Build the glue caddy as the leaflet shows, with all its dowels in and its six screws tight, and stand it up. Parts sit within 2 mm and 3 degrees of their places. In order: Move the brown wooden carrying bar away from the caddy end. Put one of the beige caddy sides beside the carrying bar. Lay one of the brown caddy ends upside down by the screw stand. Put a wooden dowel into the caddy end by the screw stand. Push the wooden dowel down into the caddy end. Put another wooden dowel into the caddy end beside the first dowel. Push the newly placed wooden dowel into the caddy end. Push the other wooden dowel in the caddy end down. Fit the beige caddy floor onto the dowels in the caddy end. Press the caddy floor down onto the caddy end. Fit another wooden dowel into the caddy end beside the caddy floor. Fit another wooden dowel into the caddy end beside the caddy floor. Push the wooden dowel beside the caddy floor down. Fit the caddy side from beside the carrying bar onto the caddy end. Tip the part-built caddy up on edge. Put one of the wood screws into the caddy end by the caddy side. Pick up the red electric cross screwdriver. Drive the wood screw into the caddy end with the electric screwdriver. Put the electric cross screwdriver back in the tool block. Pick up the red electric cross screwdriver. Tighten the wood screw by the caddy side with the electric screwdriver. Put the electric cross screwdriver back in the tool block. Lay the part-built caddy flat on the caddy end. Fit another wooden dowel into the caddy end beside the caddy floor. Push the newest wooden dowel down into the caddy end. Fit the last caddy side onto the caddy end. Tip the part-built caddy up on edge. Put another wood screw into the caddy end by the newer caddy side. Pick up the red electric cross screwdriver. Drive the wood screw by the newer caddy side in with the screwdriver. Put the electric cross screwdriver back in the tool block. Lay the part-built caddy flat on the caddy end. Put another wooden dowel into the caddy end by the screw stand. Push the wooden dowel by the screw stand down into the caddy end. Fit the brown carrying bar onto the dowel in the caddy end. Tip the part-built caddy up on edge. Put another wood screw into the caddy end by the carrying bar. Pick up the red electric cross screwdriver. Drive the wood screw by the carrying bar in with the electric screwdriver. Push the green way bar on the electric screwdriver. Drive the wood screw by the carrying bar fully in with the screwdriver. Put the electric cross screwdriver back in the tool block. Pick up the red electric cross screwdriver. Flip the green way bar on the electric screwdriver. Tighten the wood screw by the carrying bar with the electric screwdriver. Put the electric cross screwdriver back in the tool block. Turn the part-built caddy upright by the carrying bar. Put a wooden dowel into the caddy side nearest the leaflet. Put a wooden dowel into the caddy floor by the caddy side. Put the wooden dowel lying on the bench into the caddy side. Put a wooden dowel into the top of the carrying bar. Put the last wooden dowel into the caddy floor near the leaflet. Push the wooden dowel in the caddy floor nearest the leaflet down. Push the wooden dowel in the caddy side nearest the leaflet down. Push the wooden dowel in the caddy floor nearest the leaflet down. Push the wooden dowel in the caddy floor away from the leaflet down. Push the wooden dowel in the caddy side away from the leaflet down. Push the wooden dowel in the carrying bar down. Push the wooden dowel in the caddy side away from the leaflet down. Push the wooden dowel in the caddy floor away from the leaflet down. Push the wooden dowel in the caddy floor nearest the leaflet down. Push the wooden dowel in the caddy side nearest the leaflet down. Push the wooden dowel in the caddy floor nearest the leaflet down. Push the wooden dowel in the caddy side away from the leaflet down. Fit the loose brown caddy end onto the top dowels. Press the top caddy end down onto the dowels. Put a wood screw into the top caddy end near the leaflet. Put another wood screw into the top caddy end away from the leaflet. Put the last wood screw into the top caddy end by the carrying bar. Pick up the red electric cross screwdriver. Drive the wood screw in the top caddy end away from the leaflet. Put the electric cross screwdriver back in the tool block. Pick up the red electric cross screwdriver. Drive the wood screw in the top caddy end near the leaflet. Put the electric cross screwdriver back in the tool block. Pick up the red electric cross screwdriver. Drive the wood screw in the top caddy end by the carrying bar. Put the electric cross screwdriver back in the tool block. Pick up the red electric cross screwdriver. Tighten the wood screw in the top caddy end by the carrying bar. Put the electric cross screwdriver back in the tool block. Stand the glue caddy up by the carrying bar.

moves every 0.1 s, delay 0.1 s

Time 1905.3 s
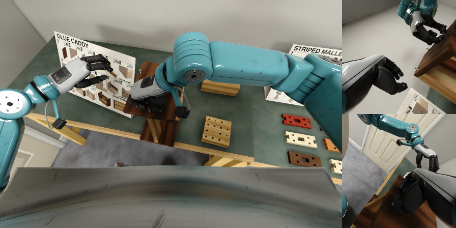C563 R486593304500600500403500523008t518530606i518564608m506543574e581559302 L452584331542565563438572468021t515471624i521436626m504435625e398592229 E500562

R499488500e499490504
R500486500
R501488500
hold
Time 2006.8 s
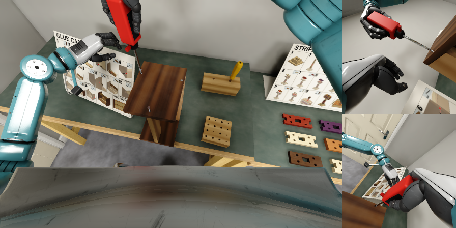C562 R471554339500600499411500545035t514519624i519568625m504569625e557527308 L449587357543565563438572468021t515471624i521436626m504435625e399594255 E500562

hold
hold
hold
hold
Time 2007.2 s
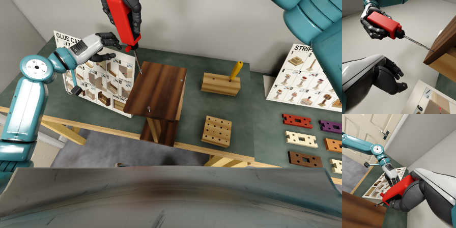C562 R471554339500600499411500545035t514519624i519568625m504569625e557528308 L449587357543565563438572468021t515471624i521436626m504435625e399594255 E500562

hold
hold
hold
hold
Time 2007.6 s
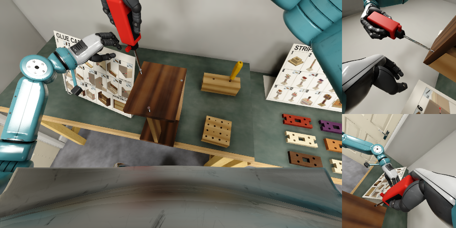C562 R471554339500600499411500545035t514519624i519568625m504569625e557528308 L449587357543565563438572468021t515471624i521436626m504435625e399594255 E500562

hold
hold
hold
hold
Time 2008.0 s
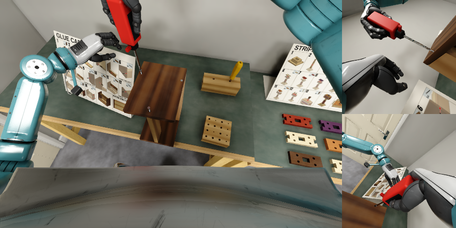C562 R471554339500600499411500545035t514519624i519568625m504569625e557528308 L449587357543565563438572468021t515471624i521436626m504435625e399594255 E500562

R501504502
R501505502
R500506502
R500507502
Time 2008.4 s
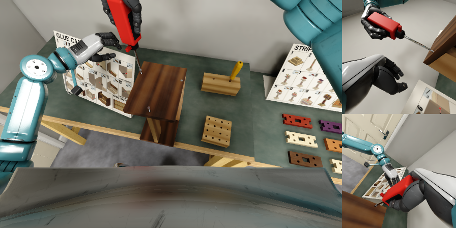C562 R471554339500600499411500545035t514519624i519568625m505569625e557528308 L449587357543565563438572468021t515471624i521436626m504435625e399594255 E500562

R501508502
R501508502
hold
hold
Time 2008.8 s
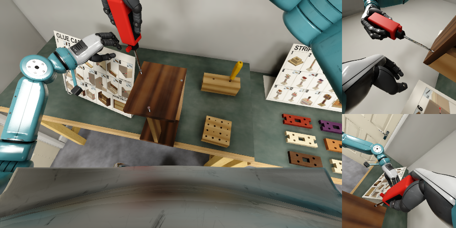C562 R471554340500600499410500545035t513519624i519568625m505569625e557528308 L449587357543565563438572468021t515471624i521436626m504435625e399594255 E500562

hold
hold
hold
hold
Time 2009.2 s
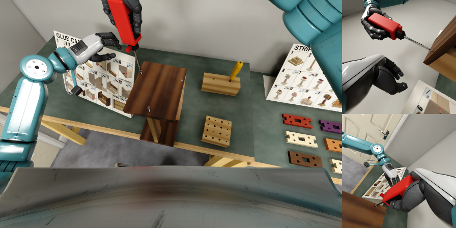C562 R471555340500600499410500545035t512519624i519568625m505569625e557528308 L449587357543565563438572468021t515471624i521436626m504435625e399594255 E500562

hold
hold
Rt508547480
hold
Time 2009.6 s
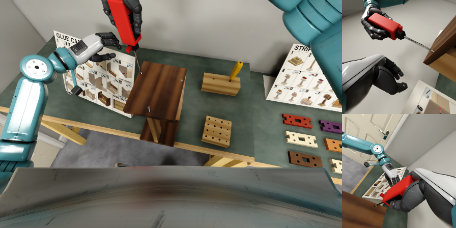C562 R471555340500600499410500545035t512519624i519568625m505569625e557528308 L449587357543565563438572468021t515471624i521436626m504435625e399594255 E500562

hold
hold
hold
hold
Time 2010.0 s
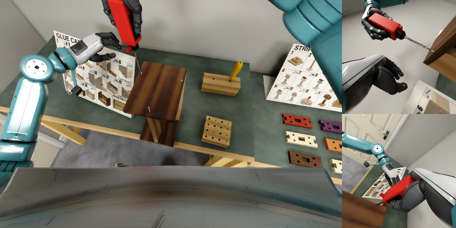C562 R471555340500600499410500545035t513519624i519568625m505569625e557528308 L449587357543565563438572468021t515471624i521436626m504435625e399594255 E500562

hold
hold
hold
hold
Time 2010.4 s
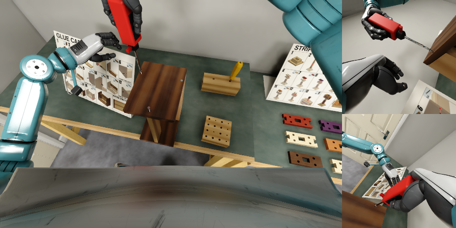C562 R471555340500600500410500544035t513519624i519568625m505569625e557528308 L449587357543565563438572468021t515471624i521436626m504435625e399594255 E500562

hold
hold
hold
Rt509547480
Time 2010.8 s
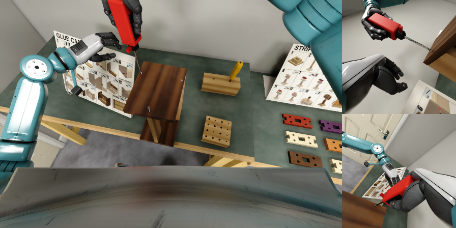C562 R471555340500600500410500544035t513519624i519568625m505569625e557528308 L449587357543565563438572468021t515471624i521436626m504435625e399594255 E500562

hold
hold
hold
R500505501500501500500
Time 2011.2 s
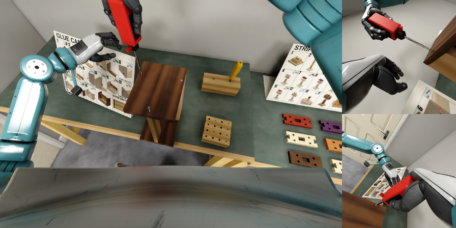C562 R471555340500600500410500544035t514519624i519568625m505569625e557528308 L449587357543565563438572468021t515471624i521436626m504435625e399594255 E500562

hold
hold
hold
hold
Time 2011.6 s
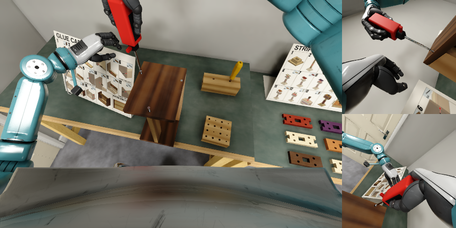C562 R471555340500600500411500545035t514519624i519568625m505569625e557528308 L449587357543565563438572468021t515471624i521436626m504435625e399594255 E500562

hold
hold
hold
hold
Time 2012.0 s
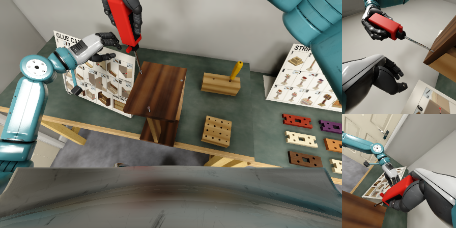C562 R471555340500600500411500545035t514519624i519568625m505569625e557528308 L449587357543565563438572468021t515471624i521436626m504435625e399594255 E500562

hold
hold
hold
hold
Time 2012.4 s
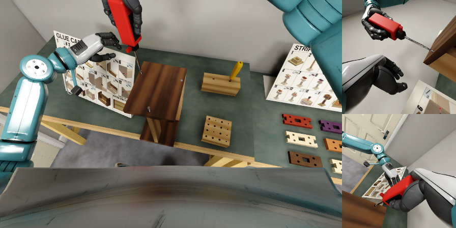C562 R471555340500600500411500545035t514519624i519568625m505569625e557528308 L449587357543565563438572468021t515471624i521436626m504435625e399594255 E500562

hold
hold
hold
hold
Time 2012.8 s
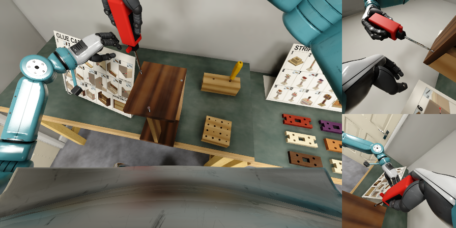C562 R471555340500600500411500545035t514519624i519568625m505569625e557528308 L449587357543565563438572468021t515471624i521436626m504435625e399594255 E500562

hold
hold
hold
hold
